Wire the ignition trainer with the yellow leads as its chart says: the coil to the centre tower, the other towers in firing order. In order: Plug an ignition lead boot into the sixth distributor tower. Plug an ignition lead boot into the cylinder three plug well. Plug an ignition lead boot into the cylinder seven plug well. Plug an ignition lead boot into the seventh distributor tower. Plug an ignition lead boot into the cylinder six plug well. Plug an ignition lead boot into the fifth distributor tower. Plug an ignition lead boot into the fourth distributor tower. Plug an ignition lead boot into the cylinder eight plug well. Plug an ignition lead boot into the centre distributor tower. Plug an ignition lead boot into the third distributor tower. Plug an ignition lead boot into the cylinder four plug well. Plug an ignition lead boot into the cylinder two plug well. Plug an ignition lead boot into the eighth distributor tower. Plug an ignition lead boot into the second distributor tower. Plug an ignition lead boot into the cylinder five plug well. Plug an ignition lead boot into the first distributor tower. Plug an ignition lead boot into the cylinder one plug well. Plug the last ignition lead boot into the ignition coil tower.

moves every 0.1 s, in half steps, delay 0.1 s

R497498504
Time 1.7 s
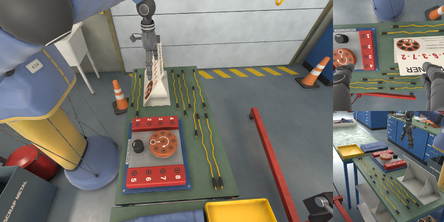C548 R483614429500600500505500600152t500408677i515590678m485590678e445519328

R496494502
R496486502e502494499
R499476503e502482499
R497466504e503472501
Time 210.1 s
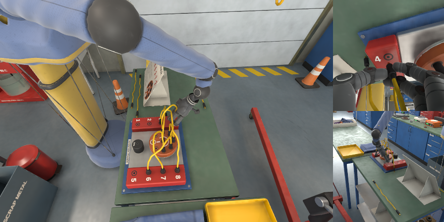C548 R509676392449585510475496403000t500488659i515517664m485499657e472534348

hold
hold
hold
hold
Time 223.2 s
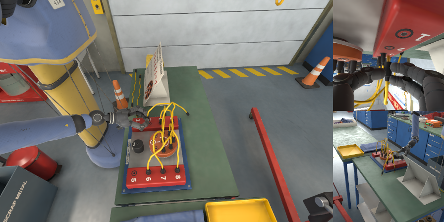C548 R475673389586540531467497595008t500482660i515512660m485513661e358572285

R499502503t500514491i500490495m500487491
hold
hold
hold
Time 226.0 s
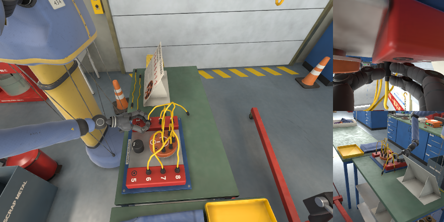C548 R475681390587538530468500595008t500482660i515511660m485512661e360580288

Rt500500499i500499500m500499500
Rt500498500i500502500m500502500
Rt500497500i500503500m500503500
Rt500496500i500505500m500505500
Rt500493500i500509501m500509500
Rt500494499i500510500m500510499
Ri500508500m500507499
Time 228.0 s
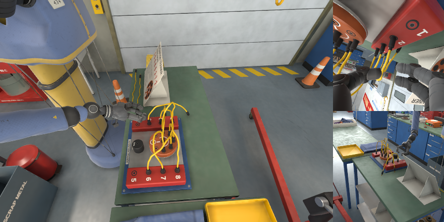C548 R471660390578551537445525580027t500474659i515524660m485524660e352559282

R531436547454442501500
R543448557455438501500
R553458563459434499500e606492509
R561472561462436501500
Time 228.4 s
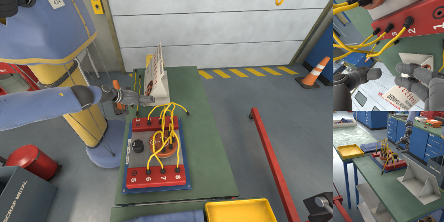C548 R478648401560565548420547537027t500475659i515524660m485524660e360553281

R567480560463438503500
R569486559465440502500
R569494552468444503500
R569500546468448503500
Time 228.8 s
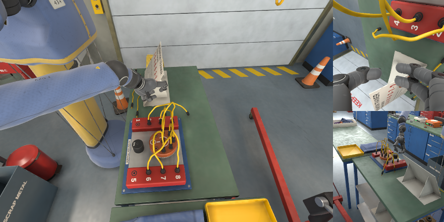C548 R492645413536578552415550485027t500475659i515524660m485524660e390553286

R569504543468450503500
R573510537467450501500
R576518530467448501500
R576522526467446501500
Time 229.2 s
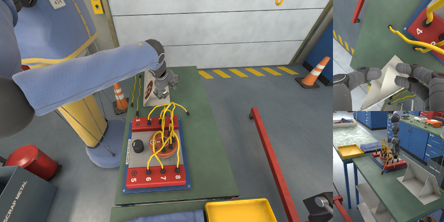C548 R508648421517589542429541443027t500475659i515524660m485524660e423550300

R577530519469442500500
R579542509470436499500
R580554502470430499500
R572566492471426501500
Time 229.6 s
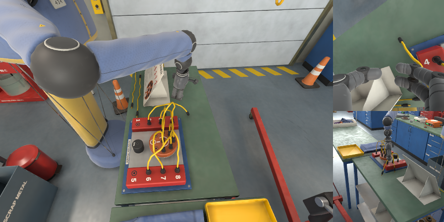C548 R525657423501596526465525410027t500475659i515524660m485524660e451545321

R567576486474422502500
R551582481482428505500e580500616
R532580479487438505500e558512596
R516568483490456503500
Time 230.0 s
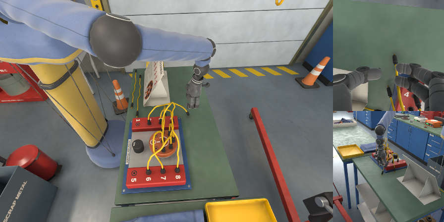C548 R538675418487599508518511402027t500475659i515524660m485524660e471542346

R499556489495474503500
R493534495
R491520500499498498500
hold
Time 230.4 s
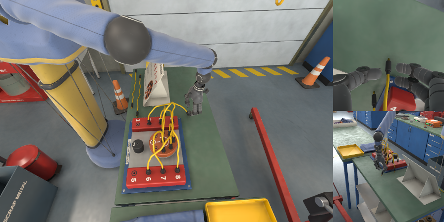C548 R538686416484599503534508406027t500475659i515524660m485524660e476547356

R497500504
hold
hold
R495506503498498501500
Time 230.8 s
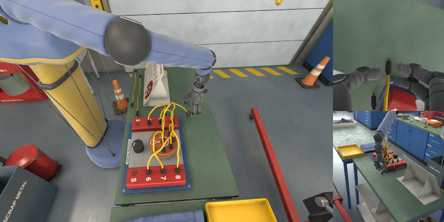C548 R538686416485599503535508406027t500475659i515524660m485524660e476547356

R491516500497498504500
R489526501496498505500
R489530501496498506500
R489528501496498506500
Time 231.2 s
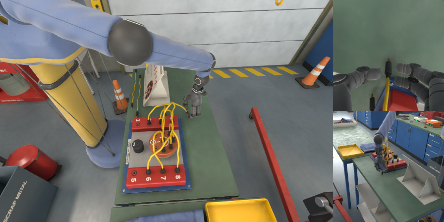C548 R536691416482598501536507407027t500475659i515524660m485524660e477550358

R491520500497498504500
R494508501498498501500
hold
hold
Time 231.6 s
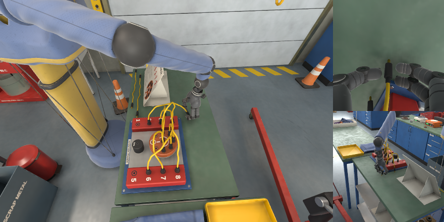C548 R535695415479598499537507407027t500475659i515524660m485524660e478553362

Rt500504500i500496500m500496500
Rt500505500i500495500m500495500
hold
Rt500504500i500495500m500495500
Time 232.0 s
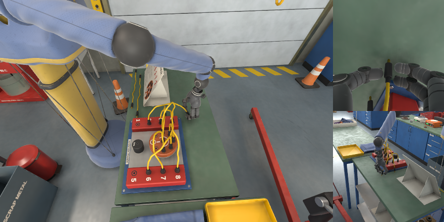C548 R535695415479598499537507407020t500478659i515521660m485521660e478553362

Rt500503500i500495500m500495500
Rt500503500i500495500m500495500
Rt500503500i500495500m500495500
Rt500500499i500499500m500495500
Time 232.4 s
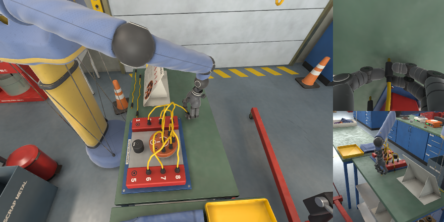C548 R535695415479598499537507407012t500481659i515516660m485515660e478553362

Rt500499499i500500499m500495500
Ri500501499m500498500
R497496504t500507496i500494497m500496497
R497488504t500513493i500490495m500493495
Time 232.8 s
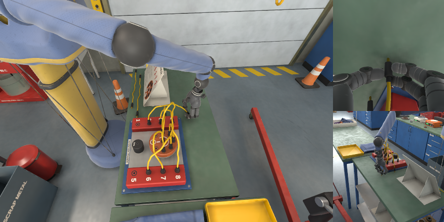C548 R535695415479598499537507407010t500481658i515515660m485512660e478553362

R496474502t500509496i500492497m500495497
R489450505496508500500t500509496i500490495
R480426513490518498500t500510495i500488494m500495498e503448492
R464408517485534497500t500511494i500487493m500494497e503424489
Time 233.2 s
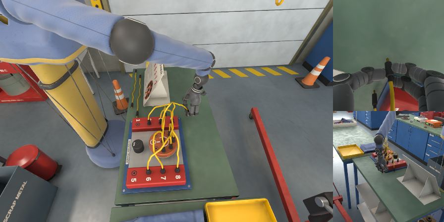C548 R534688416480598498532505406006t500484657i515515660m485510658e477549360

R449402515478548496500t500514492i500484491m500491495
R438402507476556492500t500515491i500483490m500490495
R434402498474562489500m500491495
R433406487476564483500t500517490i500480489m500491495
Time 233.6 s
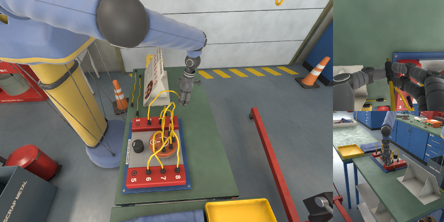C548 R522666417484598489495488401005t500484658i515516661m485508658e476534354

R434416478479562481500m500491496e478438466
R433420467481564481500e475420465
R429420458485570476500t500518489i500481490m500490494e457436439
R426424448493574472500e438452419
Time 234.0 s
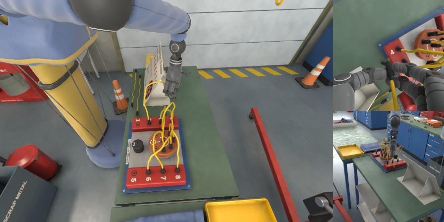C548 R508648411493598480446480418002t500486658i515516661m485504656e470520344

R429444440501572472500i500479489m500492496e424464409
R436454436509572473500e406472396
R441464438513570473500
R447480444518562477500t500518488i500478488
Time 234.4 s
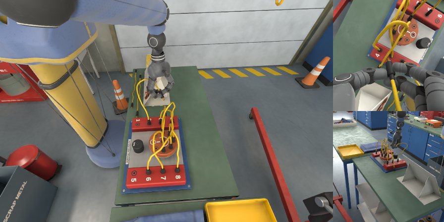C548 R494636397505599484408499460000t500486658i515517662m485500655e453510324

R458486450521558480500
R462492452522556482500
R465498453524554481500e367532411
R469504453527552482500e360536419
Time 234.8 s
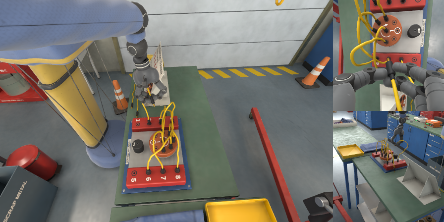C548 R485634385517598495402517506000t500487658i515517663m485500655e427514302

R471508452528554484500e354542427
R473512448529556483500e351548437
R478516444529558483500e348548445
R481520440529560483500e347548455
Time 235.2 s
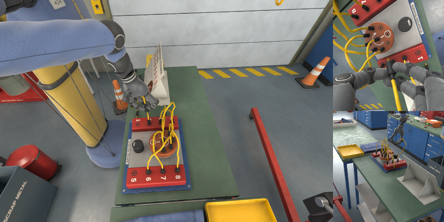C548 R480636374530595506416523550000t500487658i515517663m485500655e398522287

R486530429534568483500e340540465
R489542418537576485500
R500554412537576485500
R513568417537572488500
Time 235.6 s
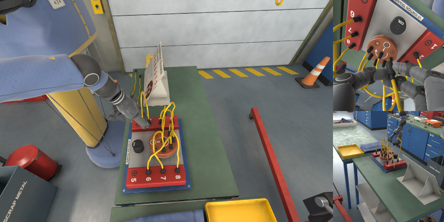C548 R478644357544589509458512590000t500487658i515517663m485500655e367531280

R528576436527552491500
R539574466513524495500
R541566488505506497500
R535550498501496497500e538512503
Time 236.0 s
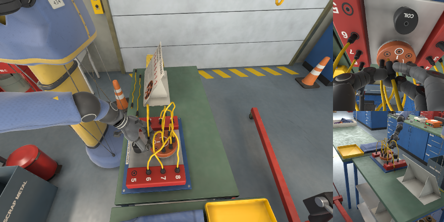C548 R485661345551586508489497599000t500487658i515518663m485500655e361537279

R521534502499494498500e530506502
R509518504
R502506504
hold
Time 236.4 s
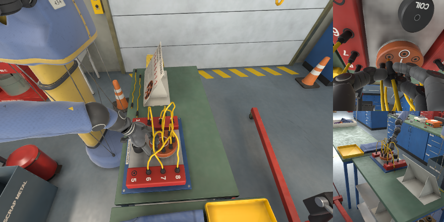C548 R489668344551585510487496599000t500487658i515518663m485500655e367539280

R500498504
hold
hold
hold
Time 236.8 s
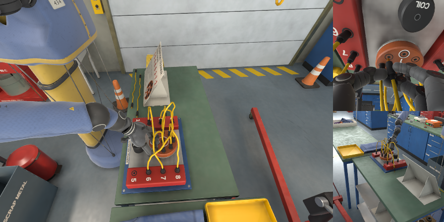C548 R489668345551585510486497599000t500487658i515518663m485500655e368539280

R501498502508500503500
R502502499517500507500
R504506498520498508500
R504508498517498507500
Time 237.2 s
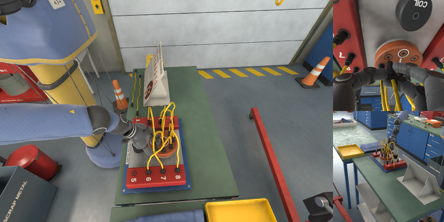C548 R490669345548586517487488598000t500487658i515518663m485500655e368539280

R502508499509500504500
R499508503
R497506504
R497504504500500500500
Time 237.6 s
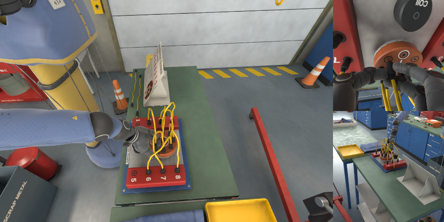C548 R490672344546586522487482597000t500487658i515518663m485500655e369539280

hold
hold
hold
R499504503
R499510503
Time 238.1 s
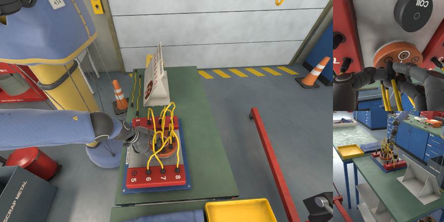C548 R490672344546586522487482597000t500487658i515518663m485500655e369540280

R497516504
R496518502
R498520501
R499520503
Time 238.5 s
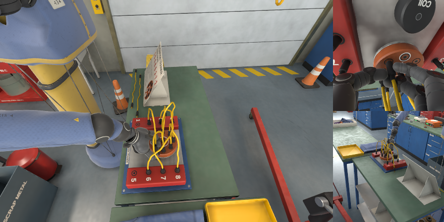C548 R490674344546586523487482597000t500488657i515518663m485500655e370540280

R497514504
R497512504
R497504504
R497494504
